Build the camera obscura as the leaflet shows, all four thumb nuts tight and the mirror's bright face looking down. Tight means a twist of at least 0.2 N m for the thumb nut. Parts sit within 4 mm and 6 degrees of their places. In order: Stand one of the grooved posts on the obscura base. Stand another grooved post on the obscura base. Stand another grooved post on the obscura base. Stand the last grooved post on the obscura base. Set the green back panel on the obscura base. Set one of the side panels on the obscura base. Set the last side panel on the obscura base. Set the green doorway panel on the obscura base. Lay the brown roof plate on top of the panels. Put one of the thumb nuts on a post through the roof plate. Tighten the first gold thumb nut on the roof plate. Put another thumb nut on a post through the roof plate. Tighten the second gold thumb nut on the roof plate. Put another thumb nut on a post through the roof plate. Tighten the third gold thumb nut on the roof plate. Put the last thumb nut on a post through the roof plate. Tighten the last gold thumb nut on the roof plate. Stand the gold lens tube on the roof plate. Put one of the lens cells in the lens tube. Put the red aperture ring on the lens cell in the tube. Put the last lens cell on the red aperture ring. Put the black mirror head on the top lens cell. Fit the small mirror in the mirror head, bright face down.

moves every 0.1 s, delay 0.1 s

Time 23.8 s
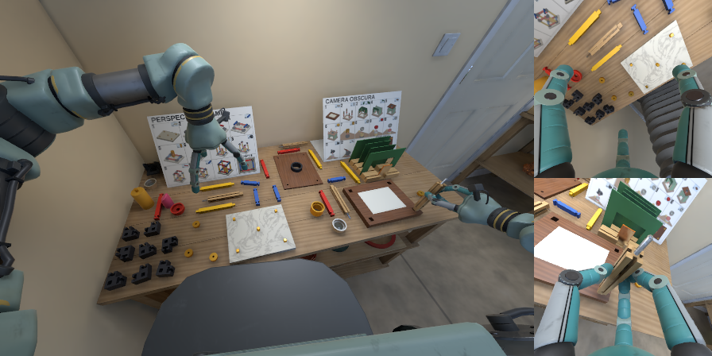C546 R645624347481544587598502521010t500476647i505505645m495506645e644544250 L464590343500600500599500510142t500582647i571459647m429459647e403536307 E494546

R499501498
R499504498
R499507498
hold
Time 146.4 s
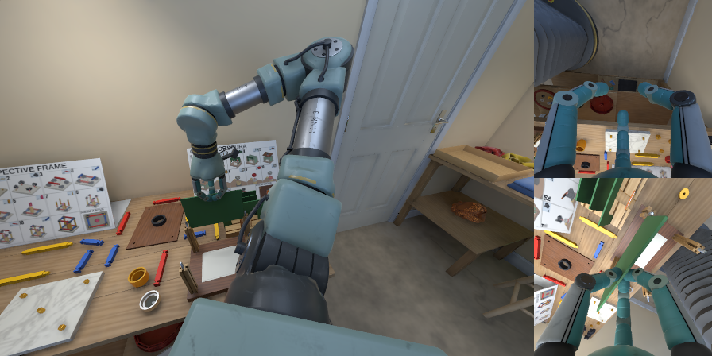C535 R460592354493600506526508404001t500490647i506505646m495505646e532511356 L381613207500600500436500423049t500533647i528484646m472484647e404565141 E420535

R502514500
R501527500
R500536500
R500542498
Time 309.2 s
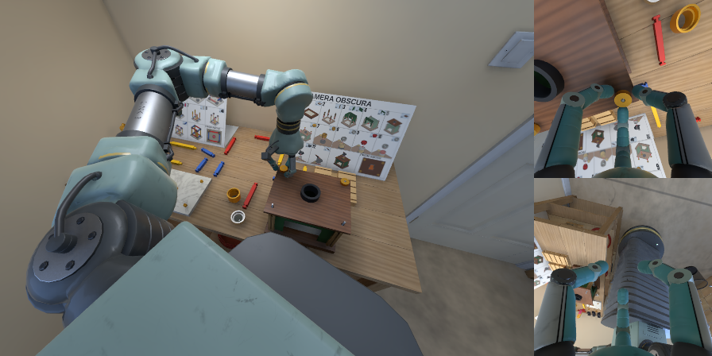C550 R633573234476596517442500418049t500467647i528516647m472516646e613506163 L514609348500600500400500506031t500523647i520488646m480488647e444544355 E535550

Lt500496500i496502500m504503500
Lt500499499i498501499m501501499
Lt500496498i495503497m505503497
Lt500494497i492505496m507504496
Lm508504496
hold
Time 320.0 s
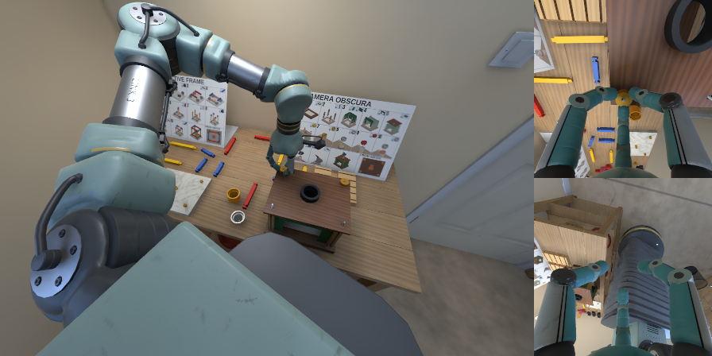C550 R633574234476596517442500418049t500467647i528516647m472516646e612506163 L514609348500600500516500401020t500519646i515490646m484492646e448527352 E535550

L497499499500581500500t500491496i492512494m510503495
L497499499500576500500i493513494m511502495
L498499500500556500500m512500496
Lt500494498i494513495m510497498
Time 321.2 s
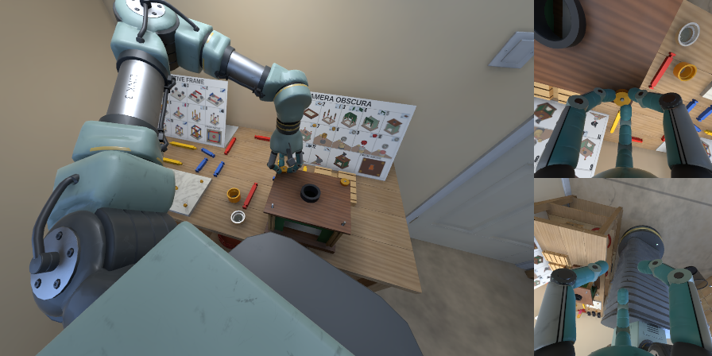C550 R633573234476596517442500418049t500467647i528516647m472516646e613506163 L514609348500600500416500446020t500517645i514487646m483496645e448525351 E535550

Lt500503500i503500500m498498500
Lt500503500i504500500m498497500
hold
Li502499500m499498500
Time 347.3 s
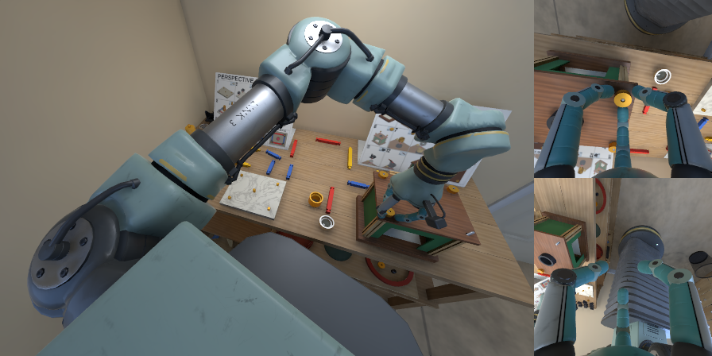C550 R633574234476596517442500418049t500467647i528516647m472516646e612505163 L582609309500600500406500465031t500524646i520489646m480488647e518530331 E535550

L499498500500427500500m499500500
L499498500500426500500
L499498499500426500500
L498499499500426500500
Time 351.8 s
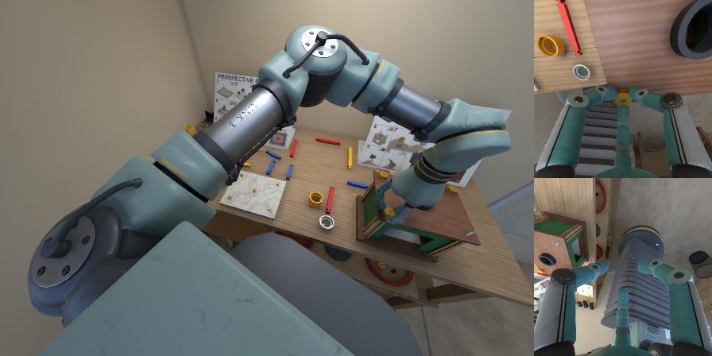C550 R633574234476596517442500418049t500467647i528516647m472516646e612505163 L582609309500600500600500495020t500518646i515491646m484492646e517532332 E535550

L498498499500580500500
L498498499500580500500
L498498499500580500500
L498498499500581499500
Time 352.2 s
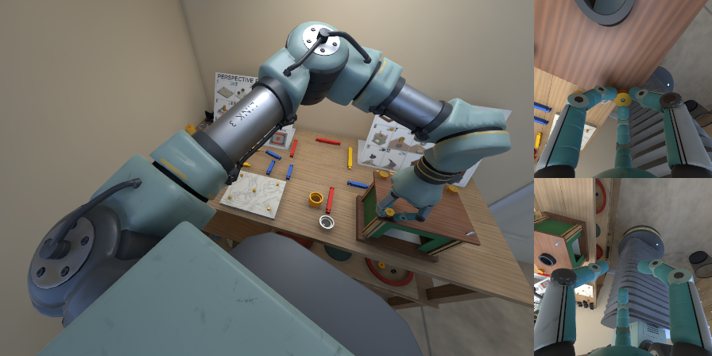C550 R633574234476596517442500418049t500467647i528516647m472516646e612505163 L582609309500600500558500419020t500518646i516491646m485491646e517531331 E535550

L498498499500581499500
L498498500500581499500
L498498500500580500500
L498498499500580500500
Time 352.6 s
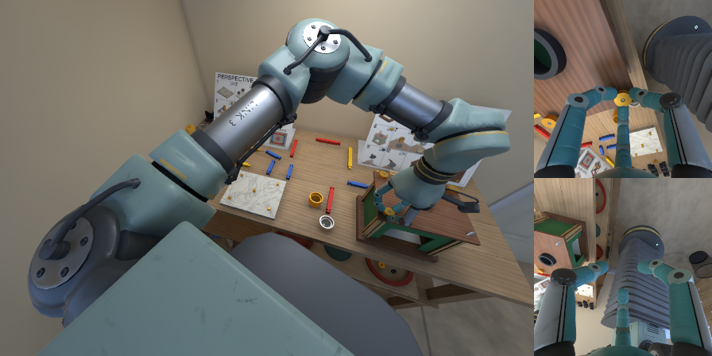C550 R633574234476596517442500418049t500467647i528516647m472516646e612505163 L582609309500600500472500404020t500518646i515491646m484491646e517530331 E535550

L498498499500580500500
L499498500500576500500t500494498i493504497m509504496
L499498500500556500500t500498499i498502499m503501499
Lt500501500i501500500m499500500
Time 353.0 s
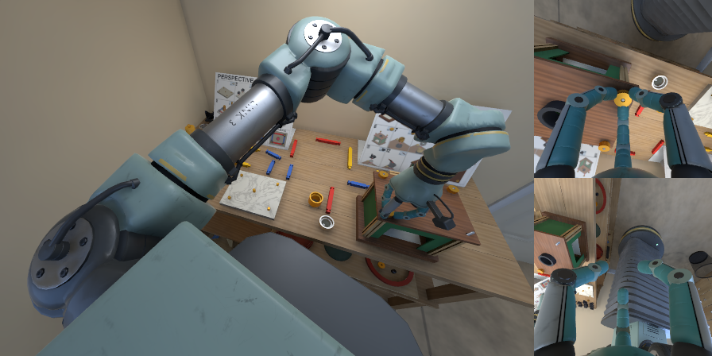C550 R633574234476596517442500418049t500467647i528516647m472516646e612505163 L582609309500600500409500459020t500518646i516491646m484491646e517529331 E535550

Lt500502500i502499500m498499500
L498499500500503500500t500503500i503498500m498498500
Lm498498500
Lm498498500
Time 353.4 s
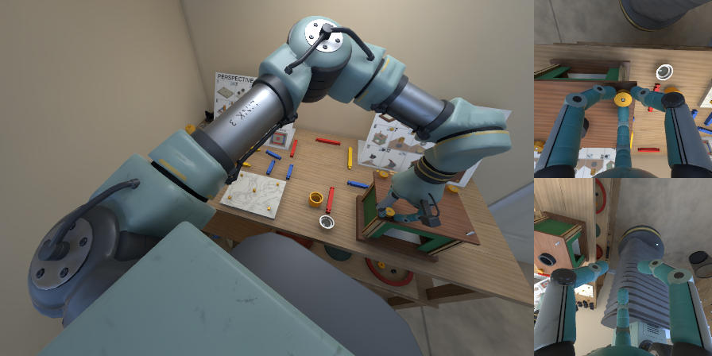C550 R633574234476596517442500418049t500467647i528516647m472516646e612506163 L582609309500600500403500476026t500521646i518489646m482490647e518529331 E535550

Lt500501500i502499500m498498500
L499499499500496500500t500502500m498499500
L499498499500475500500
L499498499500451500500i501500501
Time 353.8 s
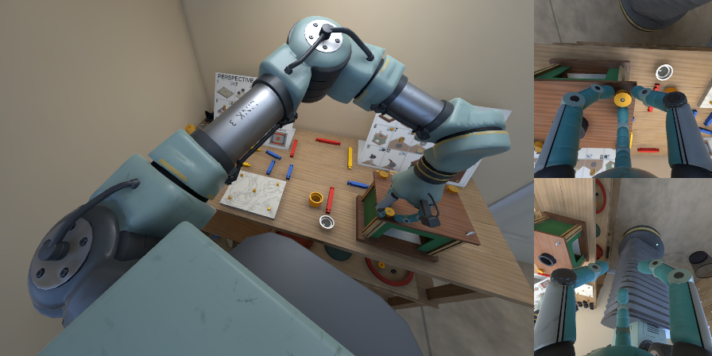C550 R633574234476596517442500418049t500467647i528516647m472516646e612506163 L582609309500600500403499474031t500523646i520488646m480488647e518529331 E535550

L498498500500431500500
L498499500500423500500
L498499500500421500500
L498499500500420500500
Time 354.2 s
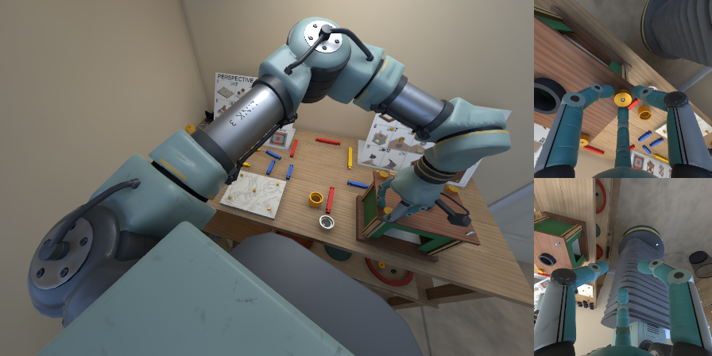C550 R633574234476596517442500418049t500467647i528516647m472516646e612506163 L582609309500600499436499423032t500524646i521488647m479488647e518530331 E535550

L498498500500420500500
L498498500500420500500t500500501
L499498499501420500500
L499499499501420500500
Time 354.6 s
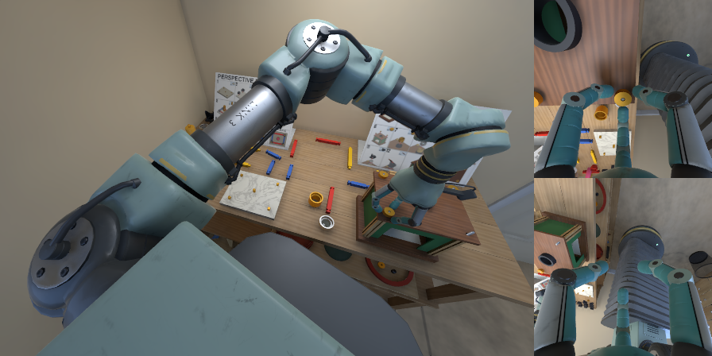C550 R633574234476596517442500418049t500467647i528516647m472516646e612506163 L582609309500600499530499405032t500524647i521488647m479488647e517530331 E535550

L499499499500420500500
L498499500500420500500
L498499500500420500500e500509503
L498498500500419500500
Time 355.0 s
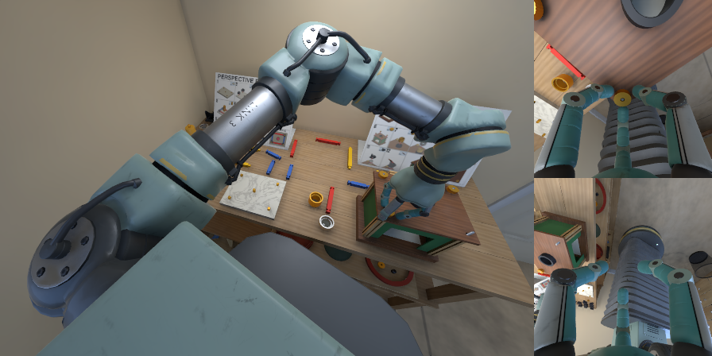C550 R633574234476596517442500418049t500467647i528516647m472516646e612506163 L582609309500600500588500453032t500524647i521488647m479488647e517531332 E535550

L498499499500419500500
L498499500500420500500
L498499499500420500500
L498498499500420500500
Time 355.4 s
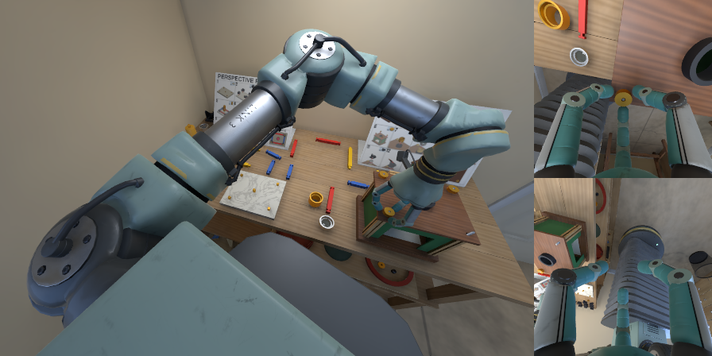C550 R633574234476596517442500418049t500467647i528516647m472516646e612505163 L582609309500600500587500550032t500524647i521488647m479488647e517533333 E535550

L499499499500420500500
L498499500500420500500
L498500500500420500500
L498499500500420500500
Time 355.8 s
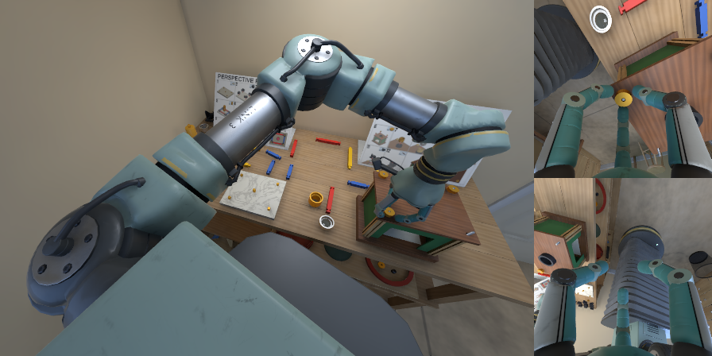C550 R633574234476596517442500418049t500467647i528516647m472516646e612505163 L582609309500600500516500599032t500524647i521488647m479488647e517535333 E535550

L499499500500420500500
L499499500500420500500
L499499500500419500500
L498499499500424500500t500495500i496502500m504502500
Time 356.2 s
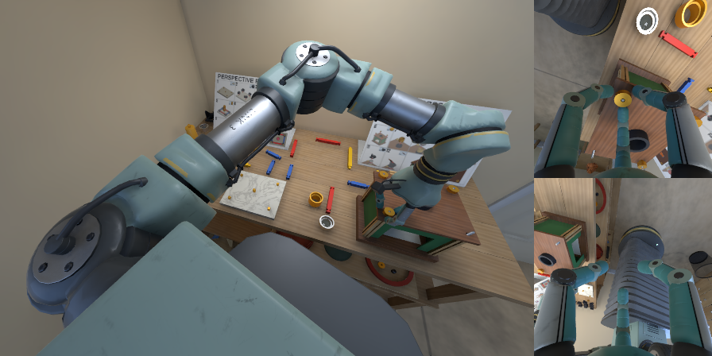C550 R633574234476596517442500418049t500467647i528516647m472516646e612505163 L582609309500600500441500581032t500524647i521488647m479488647e517537334 E535550

L498499499500444500500t500494500i495503500m505502500
L498499500500469500500t500494500i495503500m505502500
Lt500496500i496503500m505503500
Lt500496498i495503497m504503498
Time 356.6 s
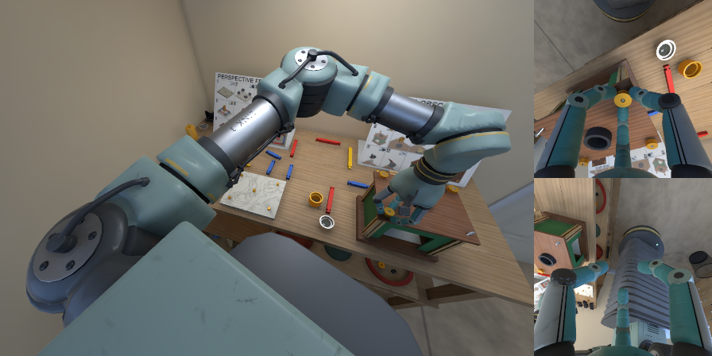C550 R633574234476596517442500418049t500467647i528516647m472516646e612505163 L582609309500600500403500524023t500519647i517490647m483490647e517539334 E535550

Lt500493496i490505494m508506495
Lt500491495i487506493m511507493
hold
Lm511507494
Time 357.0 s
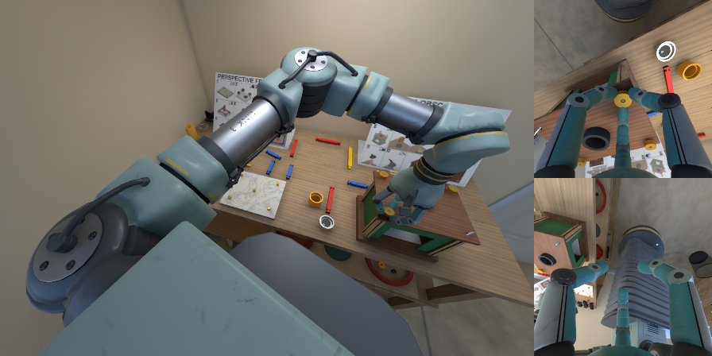C550 R633574234476596517442500418049t500467647i528516647m472516646e612505163 L582609309500600500403500523020t500517646i516491646m484490646e517539335 E535550

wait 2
L499498499500525500500
L499497499500549500500
L499497499500570500500
L499497499500578499500
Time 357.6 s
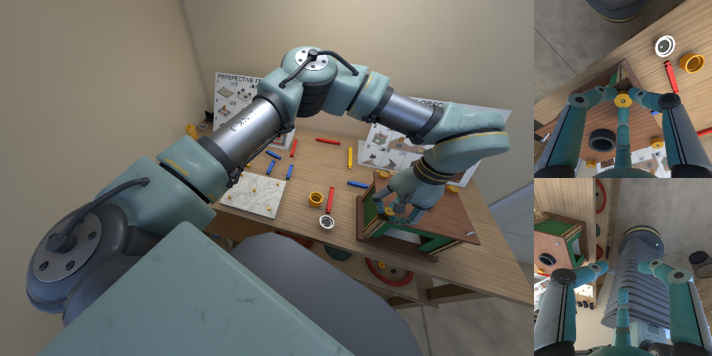C550 R633574234476596517442500418049t500467647i528516647m472516646e612505163 L582609309499600500409500542020t500517646i515491646m483491646e517538334 E535550

L499497499500580499500t500491496i490507494m513505494
L498497499500581500500
L498497499500580500500
L498497499500580500500
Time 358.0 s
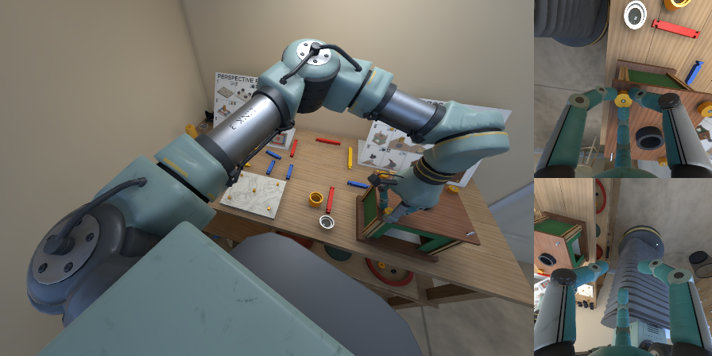C550 R633574234476596517442500418049t500467647i528516647m472516646e612505163 L582609309500600500474500596020t500517646i515491646m483491646e517536333 E535550

L499497499500580500500
L498498499500581500500
L499498499500581500500
L499497499500581500500
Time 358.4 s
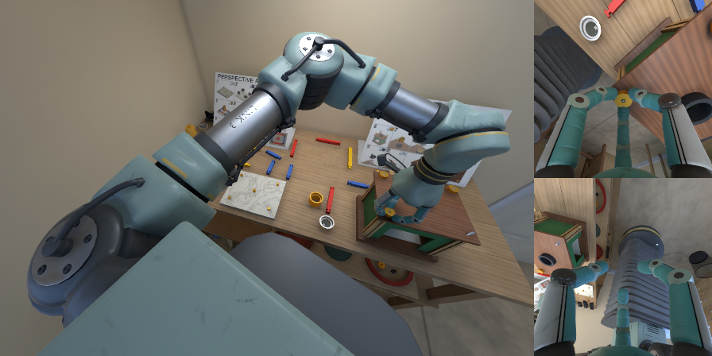C550 R633574234476596517442500418049t500467647i528516647m472516646e612505163 L582609309500600500559500581020t500518646i515491646m483491646e517534332 E535550

L498497498500580500500i490507495m513505494
L498497498500580500500
L497498498500580500500
L497498499499581500500
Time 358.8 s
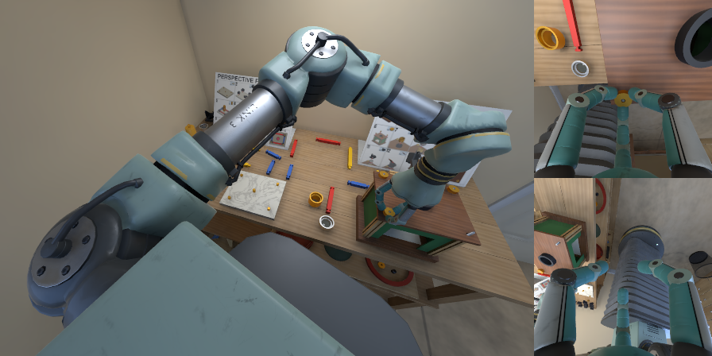C550 R633574234476596517442500418049t500467647i528516647m472516646e612505163 L582609309500600500600500505020t500518646i516492646m484491646e517532331 E535550

L497498499499581500500
L497498500499581500500
L497498500500580500500i488506494m510506495
L497498500500580499500
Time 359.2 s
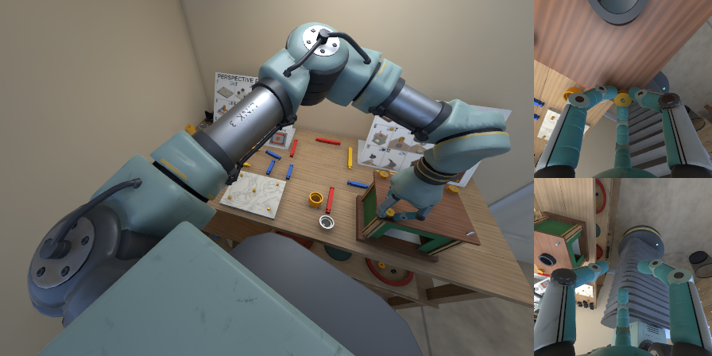C550 R633574234476596517442500418049t500467647i528516647m472516646e612505163 L582609309500600500574500432020t500518646i517492646m485490646e517531331 E535550

L497498500500580499500
L497497500500580500500
L497497500500580500500
L498497500500580500500
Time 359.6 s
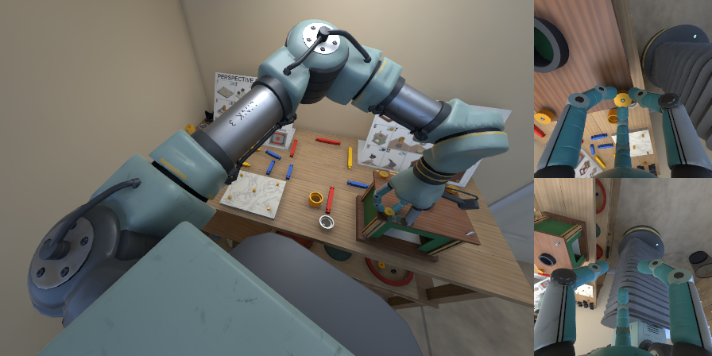C550 R633574234476596517442500418049t500467647i528516647m472516646e612505163 L582609309501600500483500402020t500517646i516491646m485490646e517530331 E535550

L498497500500580500500
L498497500500577500500t500494497i491506495m509505495
L498497500500556500500t500498499i497502499m503502499
L498497500500532500500t500501500i501500500m499500500
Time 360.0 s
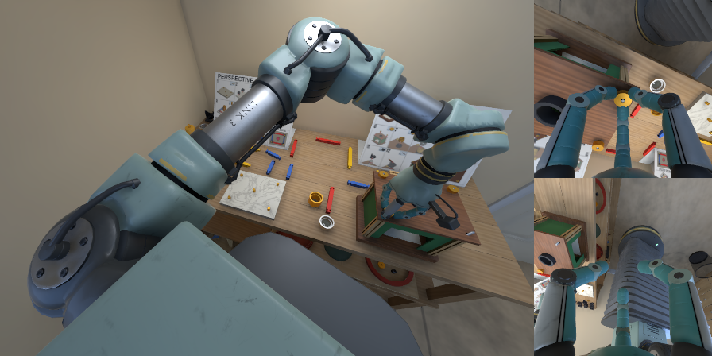C550 R633574234476596517442500418049t500467647i528516647m472516646e612505163 L582609309500600499413500451020t500517646i516491646m484490646e517530331 E535550

Lt500502500i502499500m499499500
Lt500503500i503498500m498498500
Lt500504500i504498500m497497500
Lm497498500
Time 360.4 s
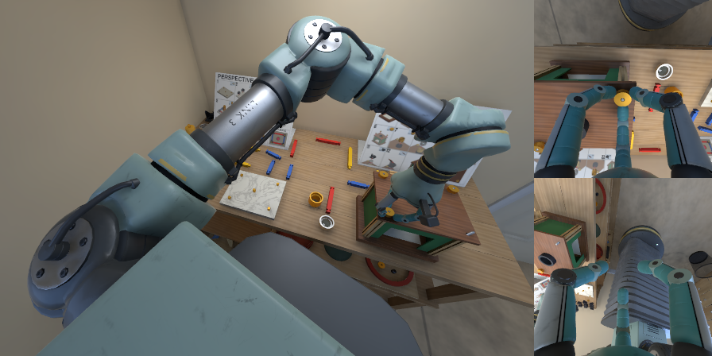C550 R633574234476596517442500418049t500467647i528516647m472516646e612505163 L582609309500600499403500477025t500520646i518490647m482490647e517529331 E535550

Lt500503500
hold
Lm499500500
L499499499500496500500
L499499499500477500500
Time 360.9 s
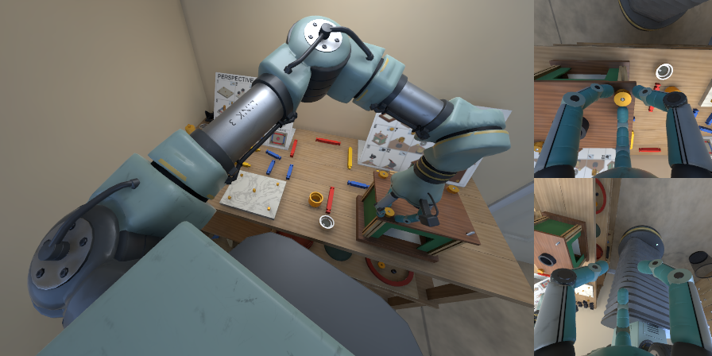C550 R633574234476596517442500418049t500467647i528516647m472516646e612505163 L582609309500600499403500477032t500524646i521488647m479488647e517529331 E535550

L499499500500454500500
L498499500500436500500
L498499500500428500500
L498499500500426500500
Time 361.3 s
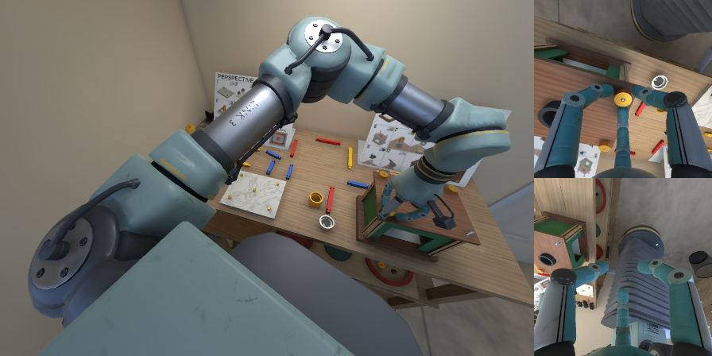C550 R633574234476596517442500418049t500467647i528516647m472516646e612505163 L582609309500600499418499442033t500524646i521488647m479488647e518530331 E535550

L499499499500426500500
L499499499500426500500
L499499499500425500500
L498499500500425500500
